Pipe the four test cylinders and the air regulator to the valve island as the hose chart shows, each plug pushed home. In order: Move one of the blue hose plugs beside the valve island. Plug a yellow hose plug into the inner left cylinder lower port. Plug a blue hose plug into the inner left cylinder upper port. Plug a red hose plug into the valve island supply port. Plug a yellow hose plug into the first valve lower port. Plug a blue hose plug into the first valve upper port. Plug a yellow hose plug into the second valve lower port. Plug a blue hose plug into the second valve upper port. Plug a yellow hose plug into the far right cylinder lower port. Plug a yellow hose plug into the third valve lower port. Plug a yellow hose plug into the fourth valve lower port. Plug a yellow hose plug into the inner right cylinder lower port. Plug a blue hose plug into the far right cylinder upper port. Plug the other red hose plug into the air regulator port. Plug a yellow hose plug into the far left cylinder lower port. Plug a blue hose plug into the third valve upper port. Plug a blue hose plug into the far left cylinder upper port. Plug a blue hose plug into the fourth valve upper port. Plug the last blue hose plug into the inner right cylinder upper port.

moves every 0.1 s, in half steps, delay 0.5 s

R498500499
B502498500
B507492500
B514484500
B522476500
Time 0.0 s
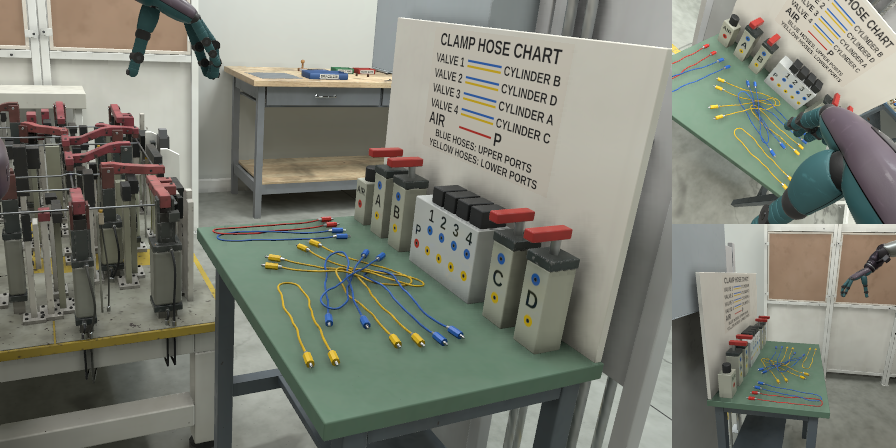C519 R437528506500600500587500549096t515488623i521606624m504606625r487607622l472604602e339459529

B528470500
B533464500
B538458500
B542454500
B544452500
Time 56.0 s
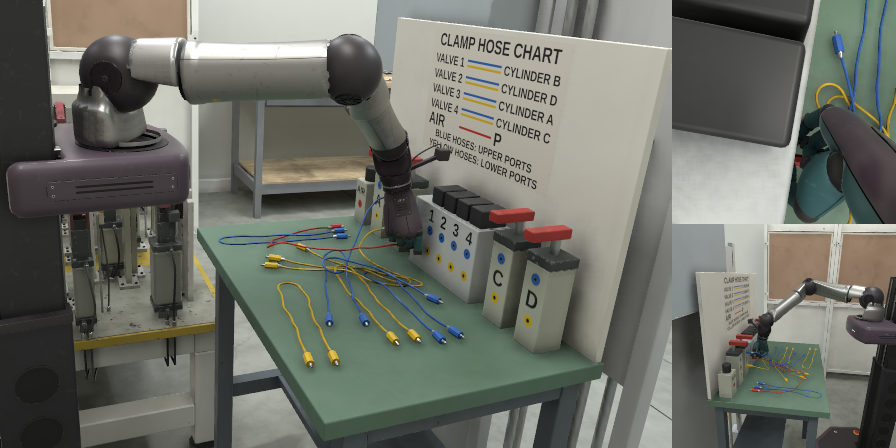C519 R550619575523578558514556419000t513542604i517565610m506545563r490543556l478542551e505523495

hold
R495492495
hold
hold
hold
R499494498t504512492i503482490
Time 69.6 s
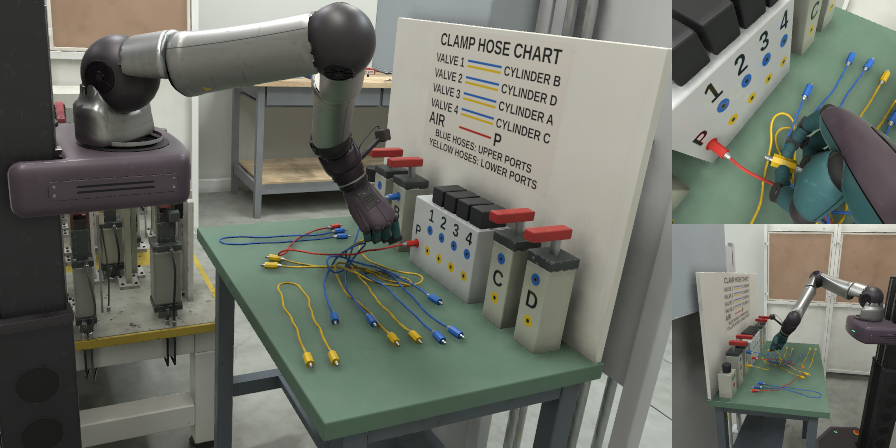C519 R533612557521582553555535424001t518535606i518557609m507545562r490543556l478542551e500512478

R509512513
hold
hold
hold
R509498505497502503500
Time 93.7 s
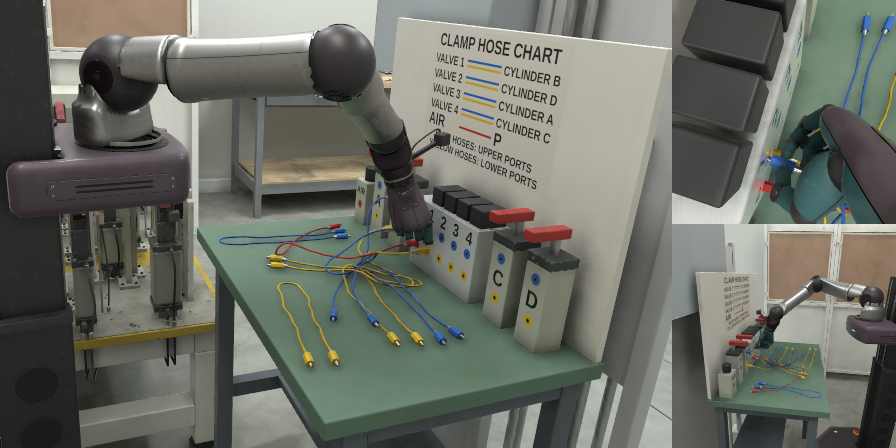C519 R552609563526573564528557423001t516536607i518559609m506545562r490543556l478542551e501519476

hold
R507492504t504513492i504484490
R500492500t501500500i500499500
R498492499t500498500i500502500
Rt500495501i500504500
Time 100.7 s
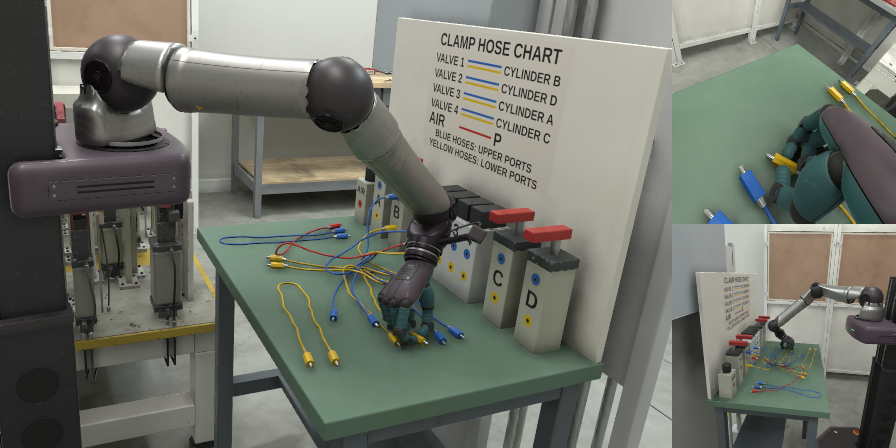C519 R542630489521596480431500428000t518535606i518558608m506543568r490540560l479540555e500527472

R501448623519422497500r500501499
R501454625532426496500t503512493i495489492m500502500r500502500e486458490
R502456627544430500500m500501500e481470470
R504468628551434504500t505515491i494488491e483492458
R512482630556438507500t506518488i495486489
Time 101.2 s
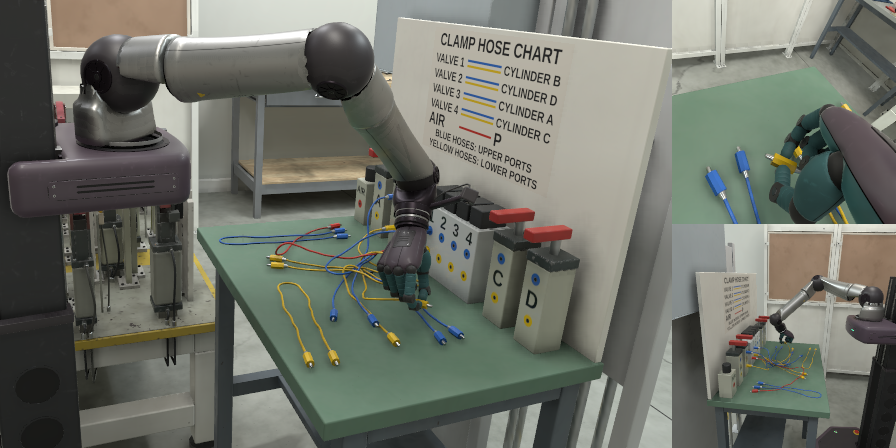C519 R543618498526596488455500410000t518535606i521558609m506543563r490541557l478541552e500516474

R518510621557444512500t506521487i497482487
R525540605552452514500t506522485i502479484
R529560581544462514500t505525483i505477482
R526568557532474511500t505526482i506477481
R521560535521484508500i506477481
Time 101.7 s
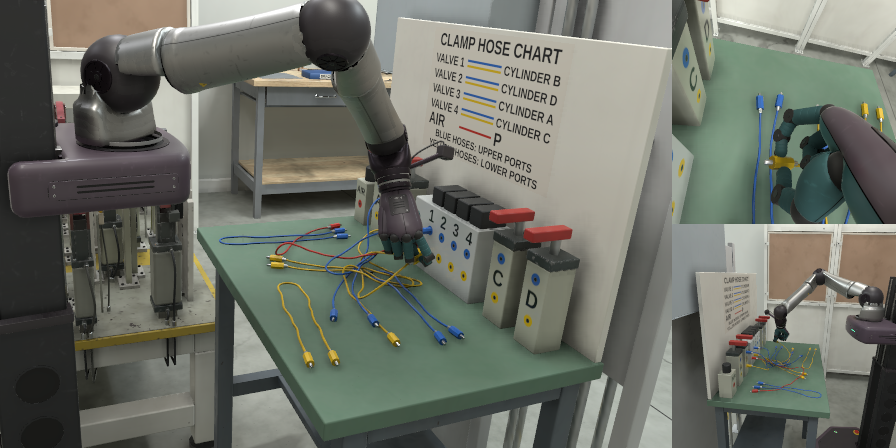C519 R544609525525594522505522403001t516535606i526556607m506545562r490543556l478542551e497508473

R513544520
R507526510
Rt504522485i505479484r499501499
Rt503518489i504483488m500501498r499501498l500501499
Rt503514492i503486491
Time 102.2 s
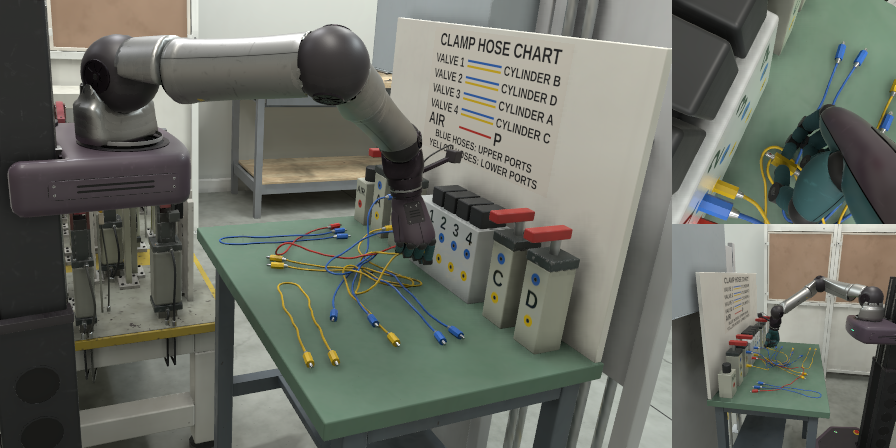C519 R548615547504582557531553421001t518535606i518557608m506545562r490543556l478542550e498520468

Rt502512494i502489493m500500499
Rm500499501l501499501
Rt502512494r500500501
R498500499501502496500t502509495i502491494
R501500502503506490500t502507497i502493496
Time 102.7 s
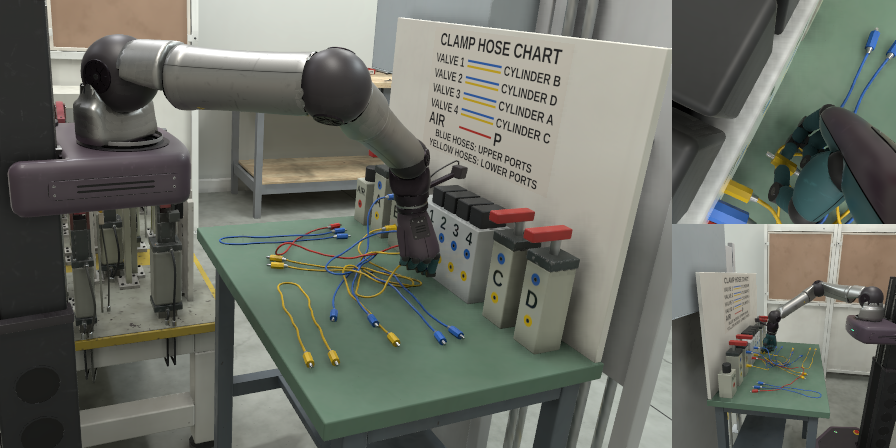C519 R550621550500579561532557425002t518535606i518557608m506546561r489544555l478543550e499526470

R502500507506512485500t501505497i501494496
R506500510509516482500t501505498i501495497
R507502510510516480500t500504498m500500501e498508493
R506502510510516480500i501496498
R506502508507512483500
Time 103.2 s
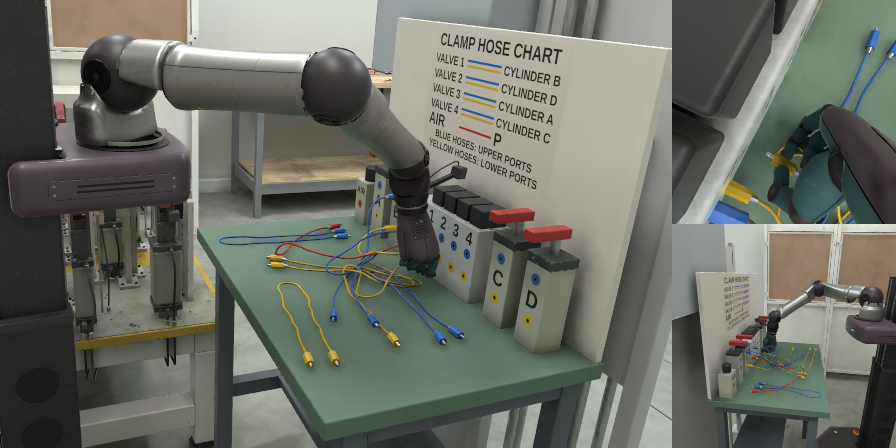C519 R550621550502579561532557425002t519534606i519557608m506545562r490544556l478542550e499526469

R508500508505508489500t501503499
R510498507i500497498
R510498507r500499501
R509498505
R507498504t500503499m500500501l500499501
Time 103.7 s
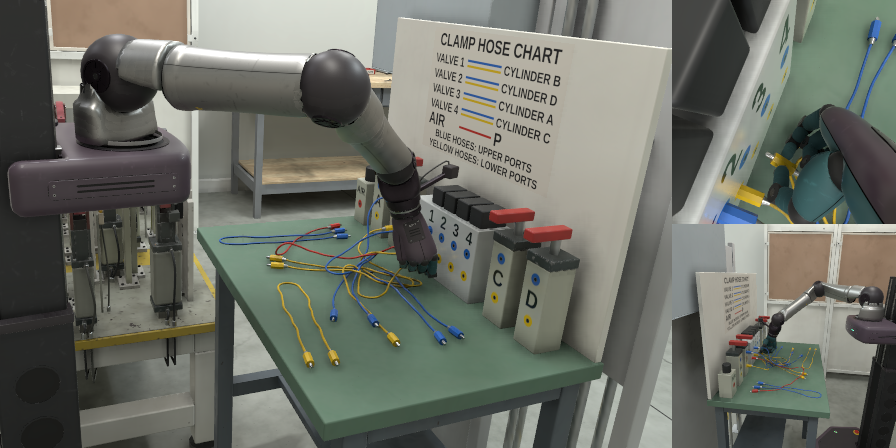C519 R552622552518575564532557424002t519534606i519557608m506545563r490544556l478542551e499526469

R506498502
R505496497
R504494495
R504492493l501500500
R504492493t501504498i501495497
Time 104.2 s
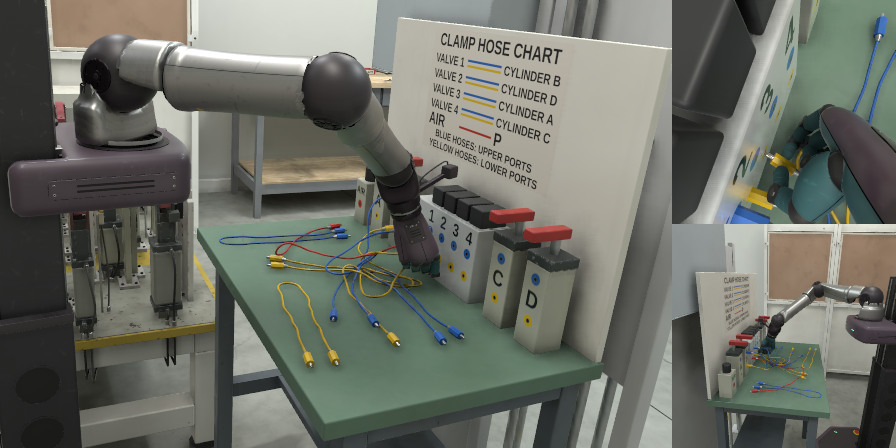C519 R555622553522573565532558425002t519534606i518558608m506545563r490543556l478542551e500527470

R504492493t501505498
R504494493t501506498i501494497m500500499
Rt501507497i501493496r500501499l500501500
R501498498t501508497
R498500501t502508496
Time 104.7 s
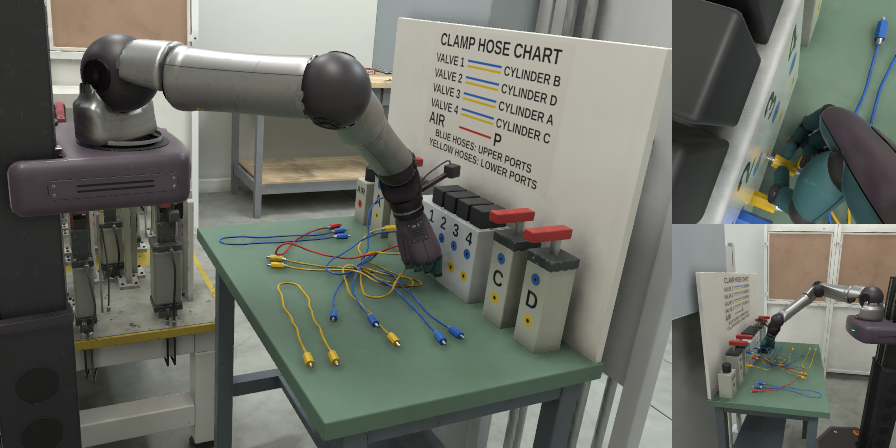C519 R555621553522573565532557425002t518534606i518558608m506545564r490543557l478541551e499527470

hold
hold
hold
R499498504496510505500t501510495i502490494m500500501
R500498506495520509500t502519489i504483488r500499501l501499501
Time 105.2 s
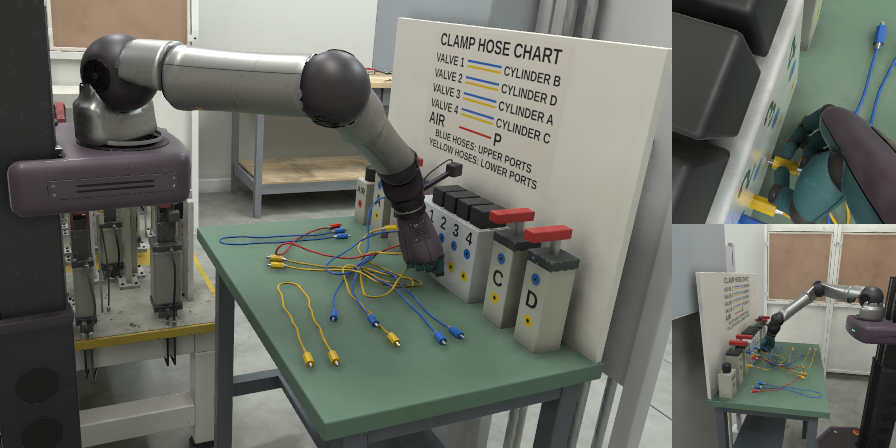C519 R556620552522573565532558425002t518534606i518558608m506545563r490543556l478542551e499527469

R504496507t504526482i506477481
R509496507498512506500i506476481l501500500
R513496506499506502500t504527482i506475481r500501499
R517496507i506475480m500500499
R521496508l500500499
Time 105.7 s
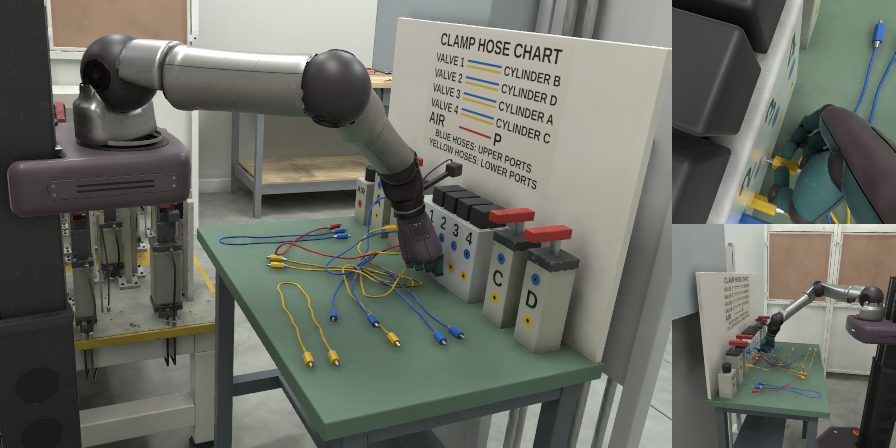C519 R556621552522574564529557423002t518534606i518558608m506545563r490543556l478542551e499527470

R525496509
R528496510
R528494510t505525481
R526494509
hold
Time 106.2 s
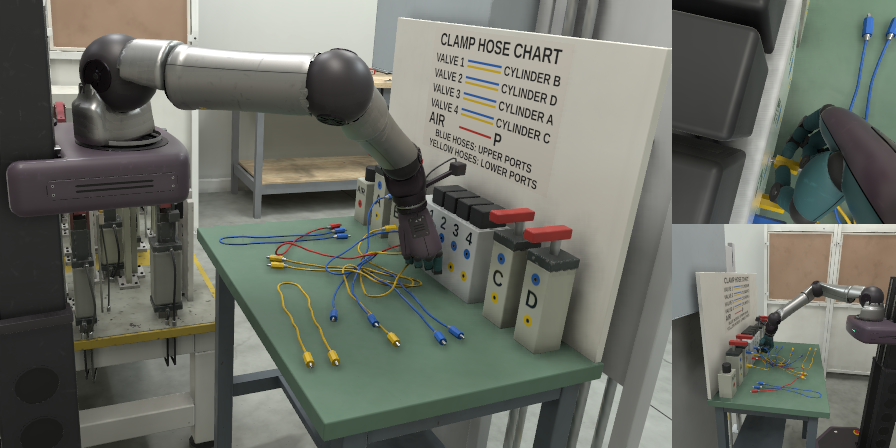C519 R557620553524575561522557421001t517536606i518558608m506545563r490543556l478542551e501527474

hold
hold
R508494502t505519487i505478485
R501496498t502507496i502491496
R499496498t500499500i500501500
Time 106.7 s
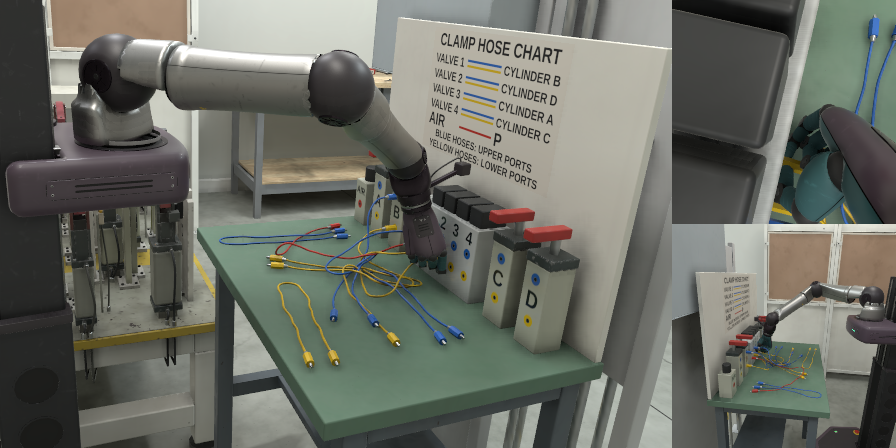C519 R559620554524576561521557421000t515537605i518559609m506545563r490543556l478542551e501527475

R499494498t500496500i500503500
R497492495t500494502i499505500
R491486489t501491502i499507499m500499505r500498503l500499504
R480474476t502495500m500499506r500499503l500499503
R465458463498496501500i500502499m500500506r500498506l501498505e481468457
R448438454489490503500m500500506r500499503l500500503e476448454
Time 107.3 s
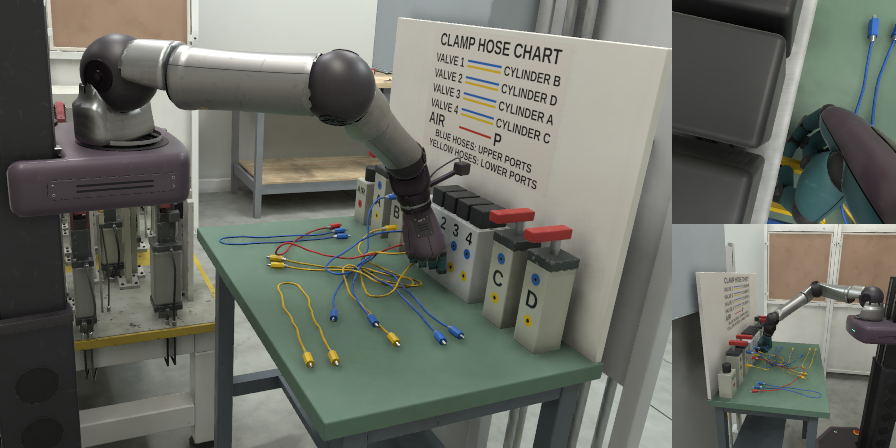C519 R559620554525575561522557421001t514536605i518560609m506545563r490543556l478542551e501527475

R437426449480482505500t501500500i500499500m500500505l500500503
R442434434465468507500i500499500m500499504r500500502l500500503
R455454415450456509500m500500502l500500502
R475480402437444509500r500500502
R492498394432436506500r500500502l501500501
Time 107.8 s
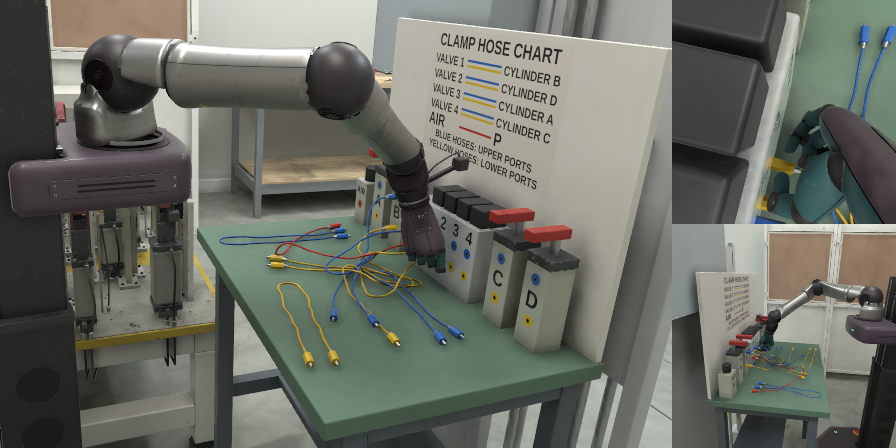C519 R557617551524575561522557421012t516528606i517567608m506544568r490542560l478540554e500523471

R505512393431428502500e494462513
R509518393435422494500r500500502e491468504
R514522392447416489500r500499501l500499501e479472478
R514524392461410489500e465474453
R514526392477406492500e448478425
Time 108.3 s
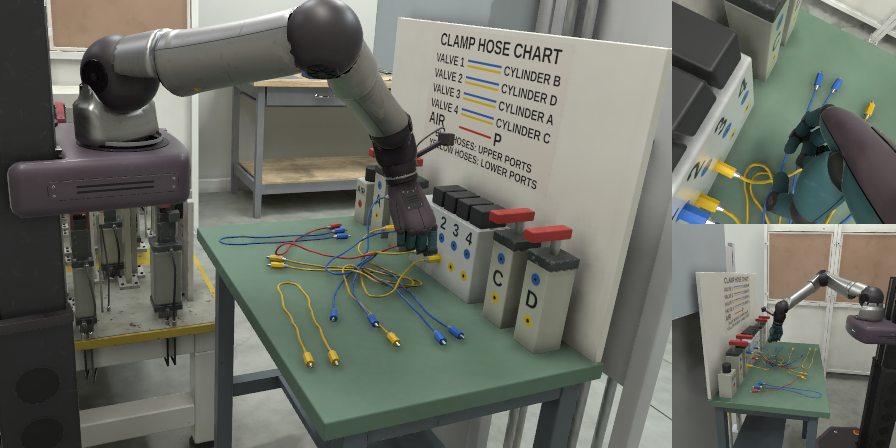C519 R546606534506591540542534416011t517528606i517566608m506544574r490541564l478540558e494507467

R512528391489404495500e436484409
R511532393497412497500e435494411
R508538396501426498500e443506422
R507546415501448498500e461524439
R505552437501466498500e477536454
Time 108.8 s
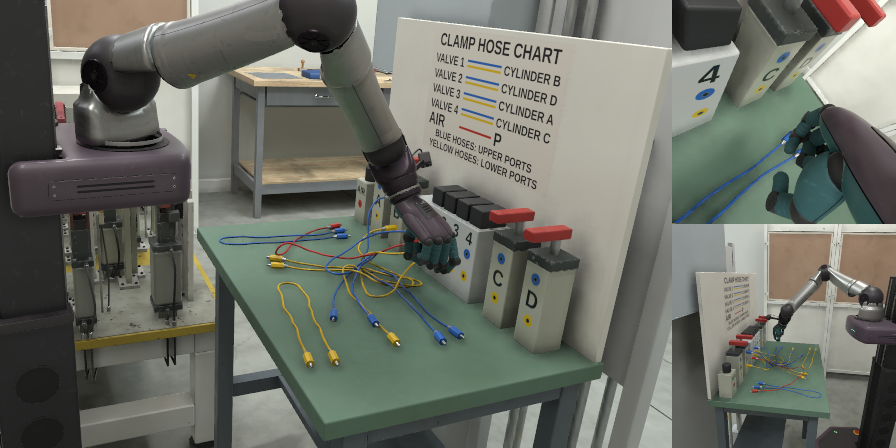C519 R548610513499600505581504441011t517528606i517566608m506544574r490540566l479539560e491502464

R502546463e490540468
R499534481e497534481
R498518493500498500500e499522489
R498508499
hold
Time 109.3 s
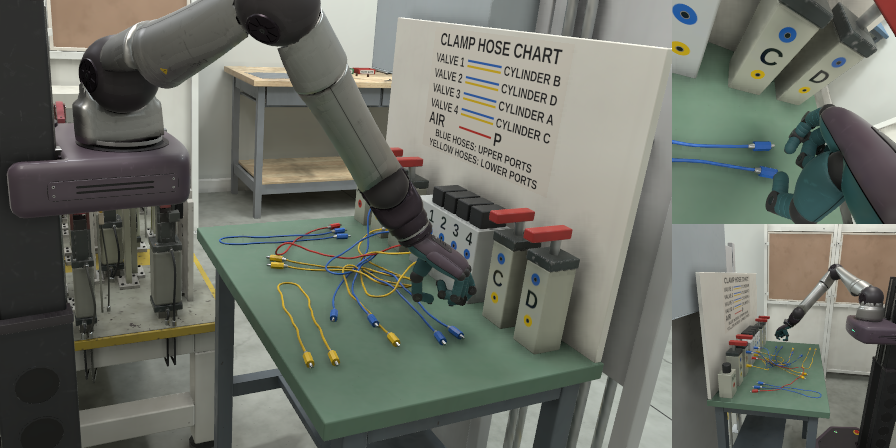C519 R551619490500600499600500496011t517528606i517566608m506544574r490540566l478539560e480502447

hold
hold
R498506506502498501500
R499516512502496501500
R500526516502492501500
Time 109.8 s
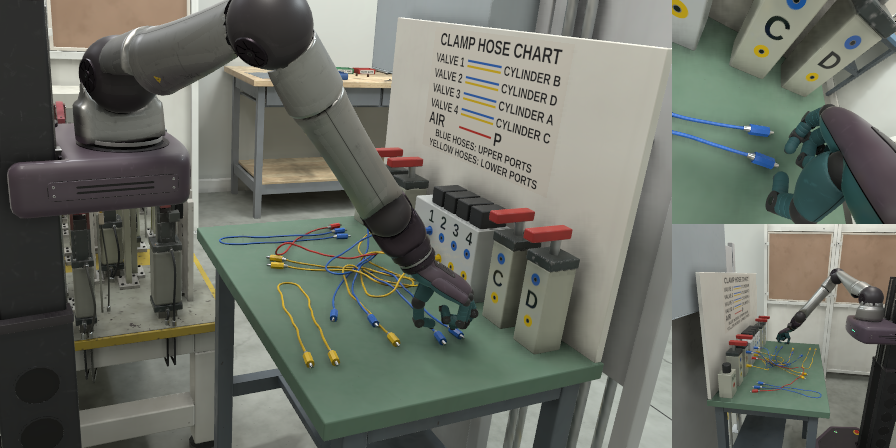C519 R551624487500600499600500502011t517528606i517566608m506544574r490540566l478539560e479507445

R499530518
R498530514501494498500
R496524507
R495516503
R494510500
hold
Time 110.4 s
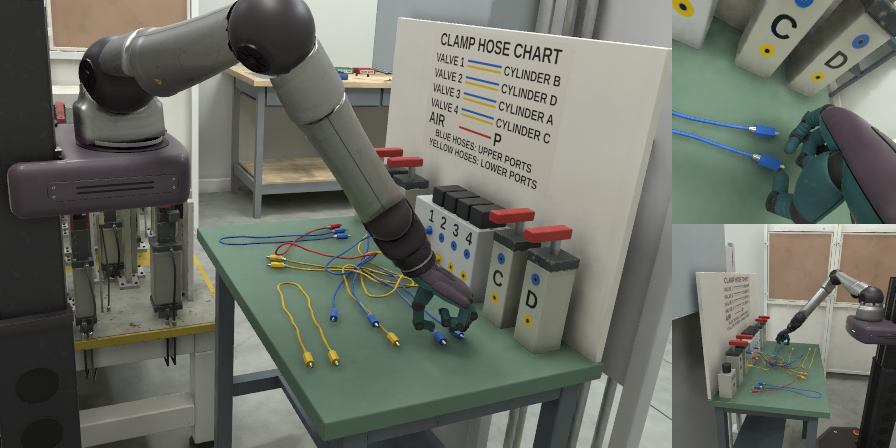C519 R551627488500600500600500504011t517528606i517566608m506544574r490540566l478539560e480509445

R494502500
hold
hold
hold
hold
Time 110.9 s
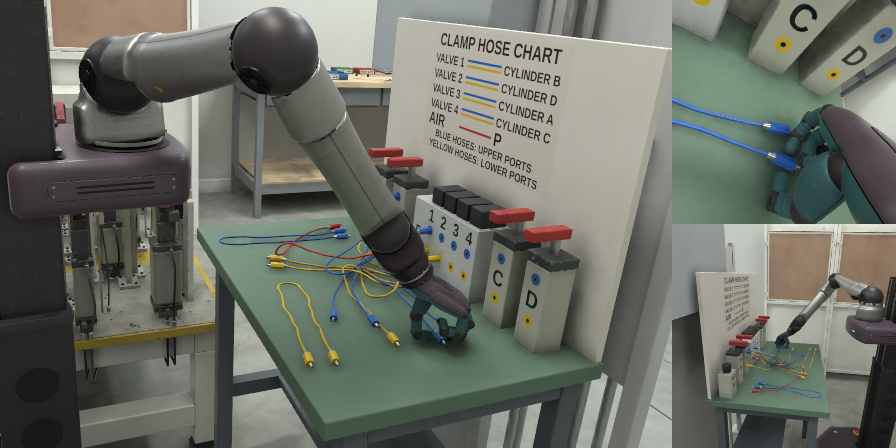C519 R551632490500600501600500506011t517528606i517566608m506544574r490540566l478539560e481514444

Rt500502500i500498500
Rt501505500i501495500
hold
Rt500503500i500495500
Ri500495500
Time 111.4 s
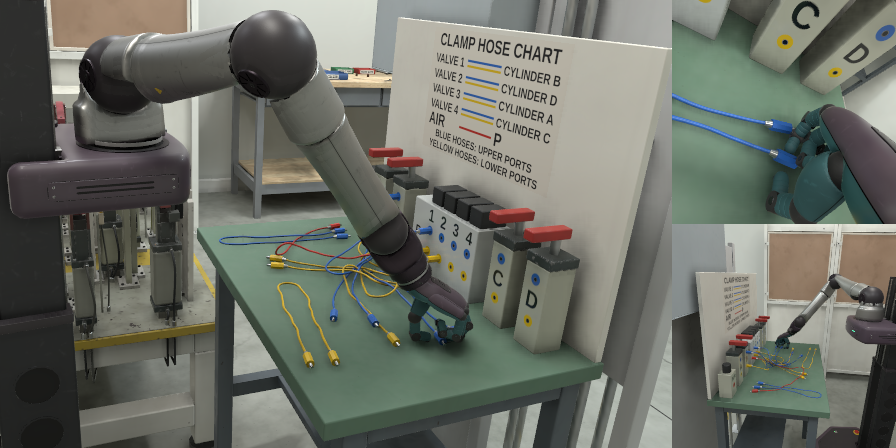C519 R551632490500600501600500506011t517528606i517566608m506544574r490540566l478539560e481515443

Rt500501500i501495500
Rt500499499i500498499
Rt501511494i502489493m500500498r500500498l501500498
Rt503521487i504481486m500500497r500500497l501500497
Rt503525484i505478483m500500497r500500497
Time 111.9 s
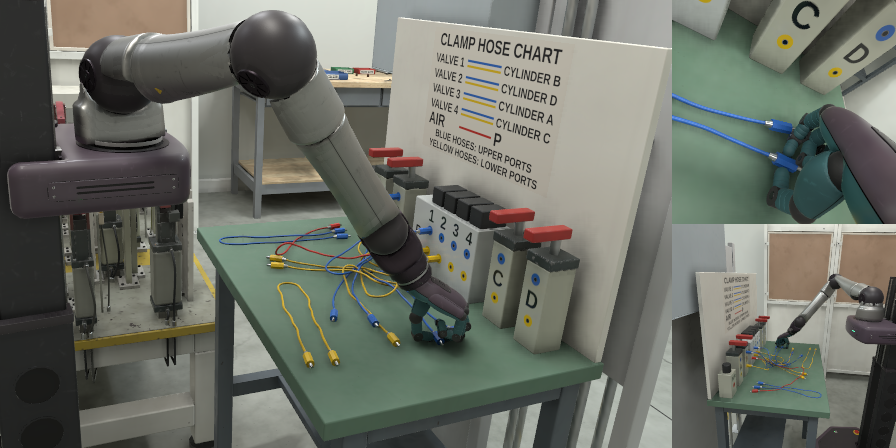C519 R551632490500600501600500506004t518533606i518561608m506544574r490540566l478539560e481515443

Rt503523485m500500497r500500497l501500497
R498494499t503524485i505476482m500500497r500500497
R498488499m500500497r500500497l501500498
R495478488500502500500m500500497r500500497l500500498
R492470471m500500497l500500498
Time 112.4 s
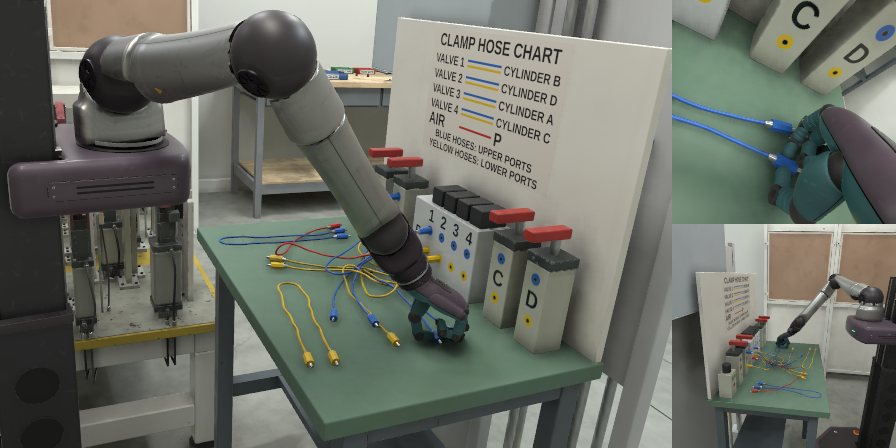C519 R551632490500600501600500506000t518535604i519557607m506544572r490540564l479539558e481515444

R485472444500504500500e467468476
R479478417500506500500m500500497r500501498l500501498e454474464
R476490400500506500500e449484459
R476498394500506500500e447488458
R478510409500506500500m500501499r499501499l500501499e456504463
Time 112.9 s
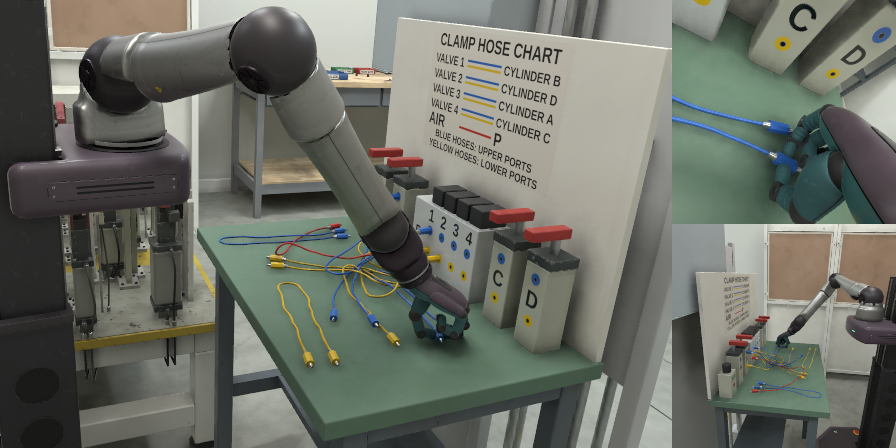C519 R551630489500600501600500506000t518536605i519558608m506544567r490540559l479539554e480512443

R482520431e467520468
R487526459500504500500
R493522479i505475480r500502499l500501499
R496514493
hold
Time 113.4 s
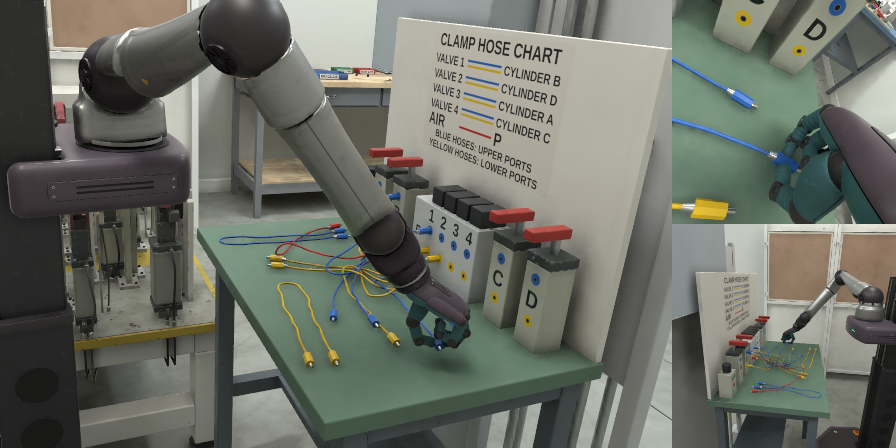C519 R547627474500600501600500503000t518536605i519558608m506544564r491540557l479540552e472508437

hold
hold
Rt503521487i505477483
Rt501510495i502488494
Rt500499500i500500501
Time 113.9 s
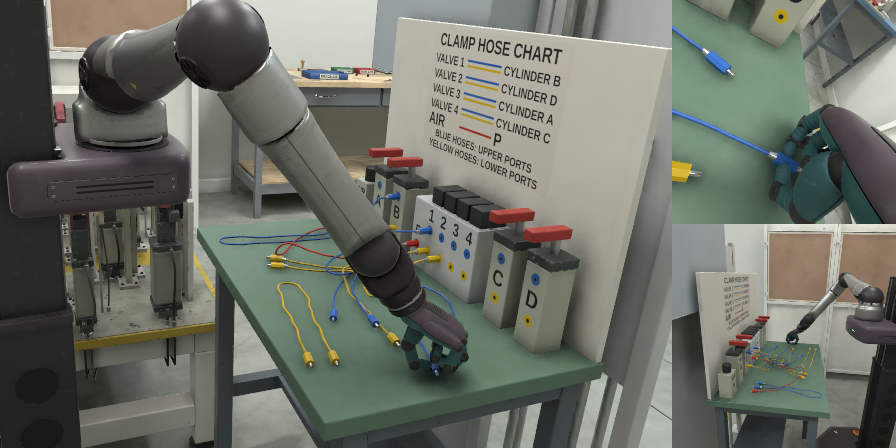C519 R545631464500600501600500500000t518536605i519558608m506545563r490542556l478542551e468512433

Rt500497500i500502500
Rt500496501i498504499
Rt500493501i499507498m500499504r500499502l500499501
Rt499493501i498507499m500500506r500498506l501498505
Rt499497500i499504500m500500506r500499505l500498504
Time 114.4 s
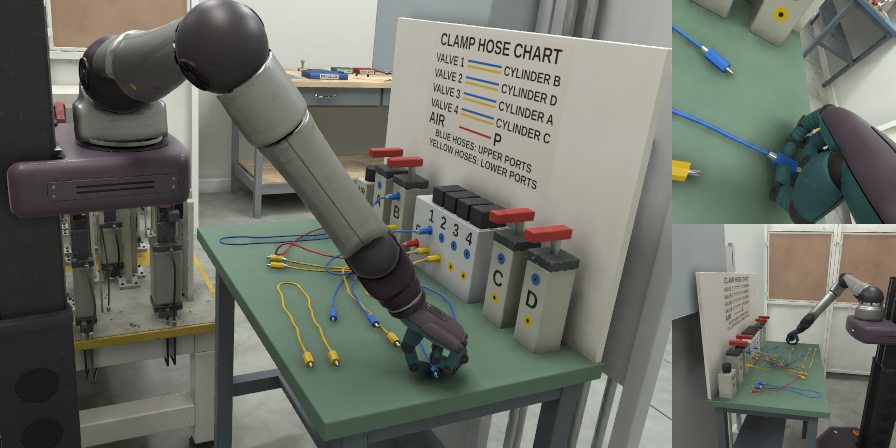C519 R545632464500600501600500500001t518535606i520558609m506545563r490543556l478542551e468513433

Ri500500501m500500506r500499503l500500504
R498492499m500499505r500500502l500499504
R499484498t500501500i500499500m500499504r500500502l501499504
R499470496r500500502
R498458493r500500502
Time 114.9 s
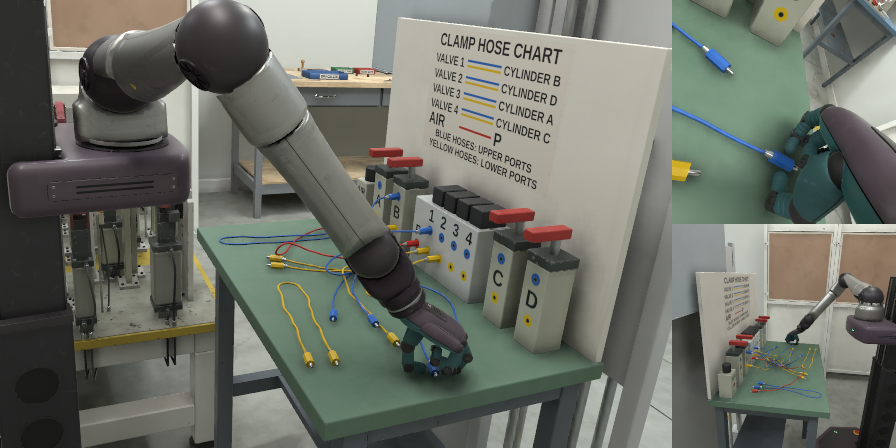C519 R545632464500600501600500500013t517527606i517567607m506544568r490541560l478540554e468513433

R498456491r500500502l500500501
R498462491r500500502
R497474495
Rr500499501
hold
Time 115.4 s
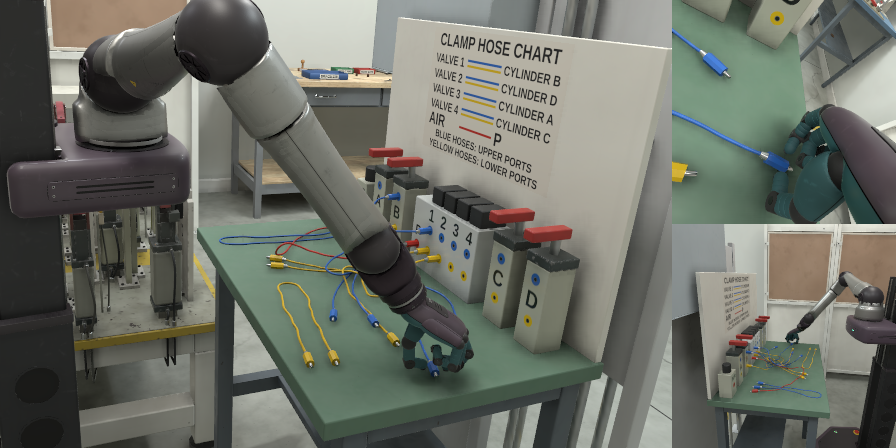C519 R545628464500600501600500500011t517528606i517565608m506543574r490541564l479539559e467509434

hold
hold
R499486502
R500472506500502500500
R511462528500504500500
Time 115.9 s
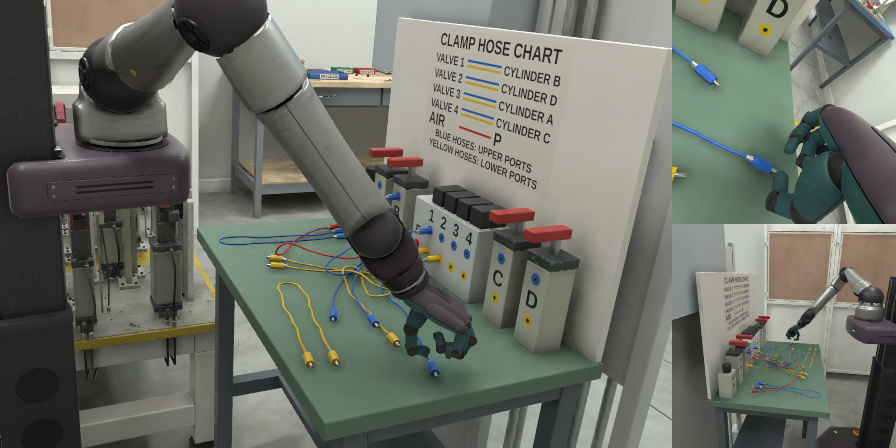C519 R545623462500600501600500500011t517529606i517565608m506543574r490540566l478539560e467503435

R524460556500508500500e531462544
R542470588500510500500e556476561
R552484610498512499500e571492572
R557500622498512501500e580508578
R554512619498510501500
R544528597500508500500
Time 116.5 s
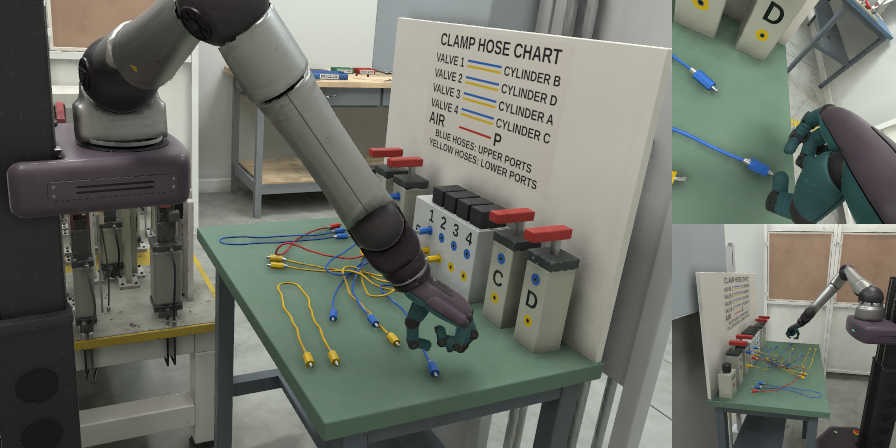C519 R546620463500600501600500499011t517529606i517565608m506543574r490540566l478539560e467499437

R530538571500506500500
R516538540
R507528519
R500518506
hold
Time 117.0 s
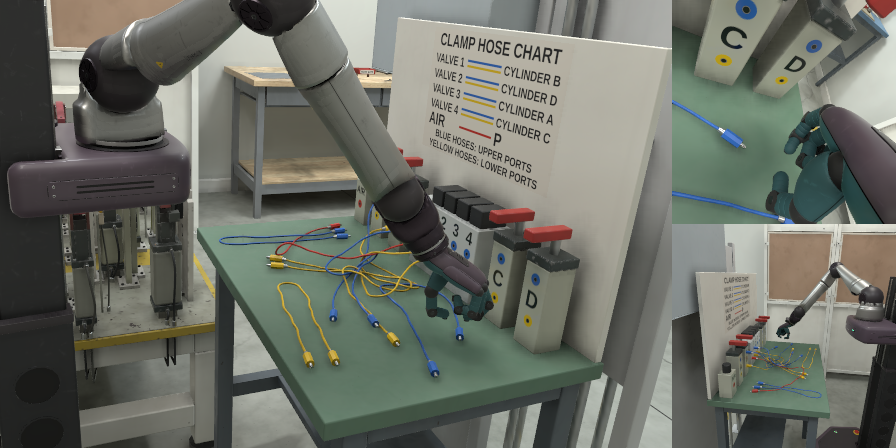C519 R556617484500600500600500492011t517529606i517565608m506543574r490540566l478539560e481498451

hold
hold
hold
R499502502501502498500
R499508504501504498500
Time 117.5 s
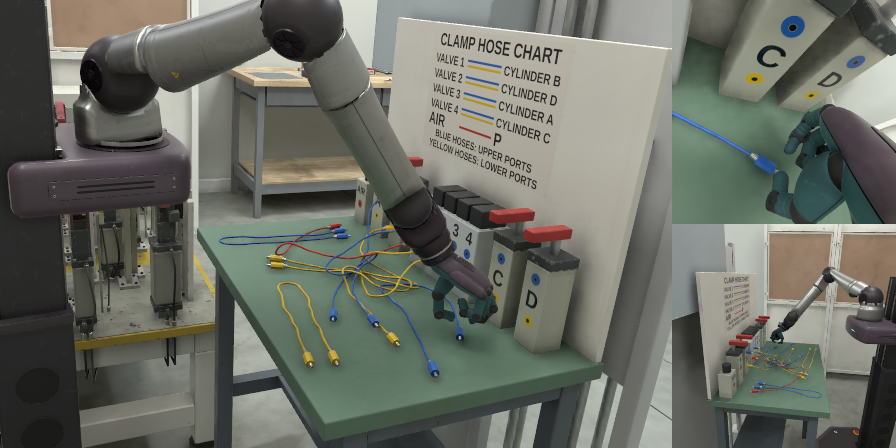C519 R560624493499600500599501489011t517529606i517565608m506543574r490540566l478539560e488505456

R502518509499506498500
R501526511498506499500
R501530511e512536501
R500530506500504500500e509536498
R499522502
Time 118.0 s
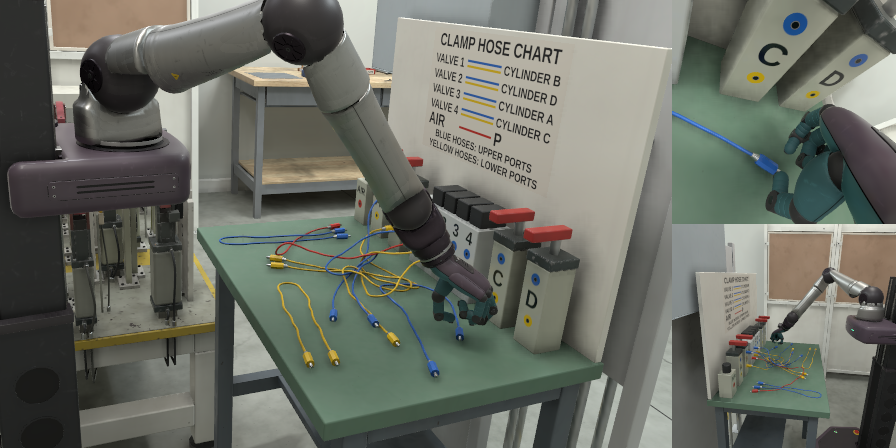C519 R560625493500600500599500488011t517529606i517565608m506543574r490540566l478539560e488506456

R498516499
hold
hold
hold
hold
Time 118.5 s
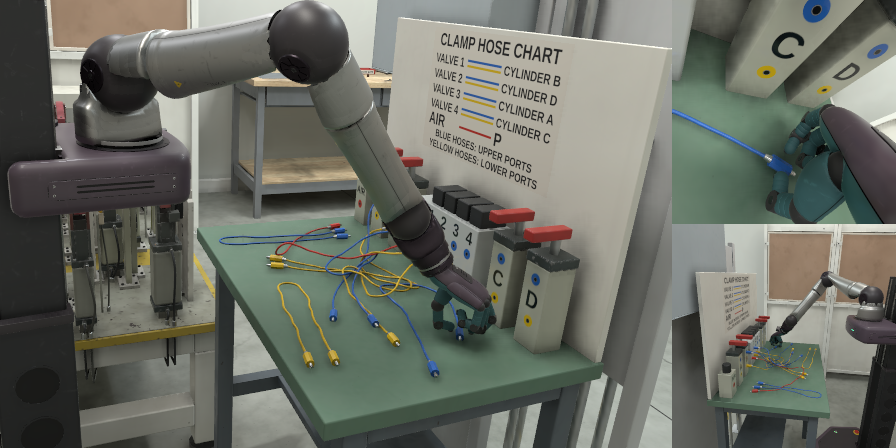C519 R561631494500600500599500485011t517529606i517565608m506543574r490540566l478539560e490513456

Rt500505500i500495500
hold
Ri500495500
Ri500495500
Rt500501500i500495500
Rt500498500i500499500
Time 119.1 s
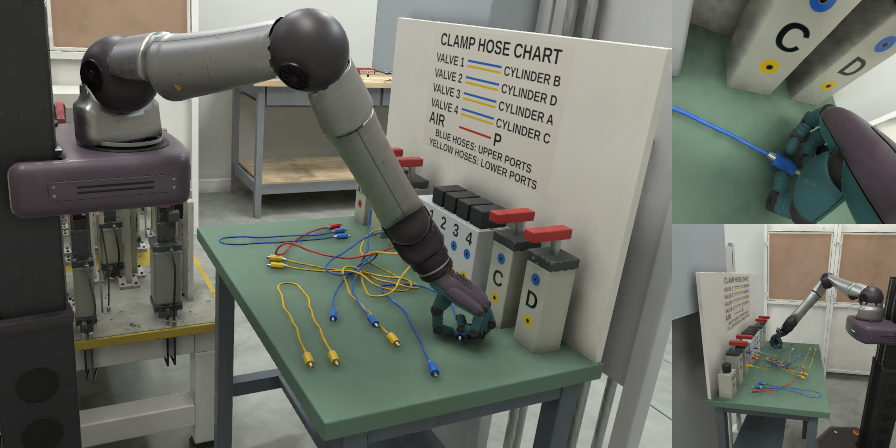C519 R561632494500600500599500485009t517529606i518565608m506543574r490540566l478539560e490514456

Rt501508495i502491494m500500499r500500499l501500499
R498500501t503519488i504483487m500500497r500500497l501500497
R498498501t504526483i506477482
R498494501t503524485i505478483m500500497r500500497l501500497
R496486501t504525484i506476482m500500497r500500497l501501497
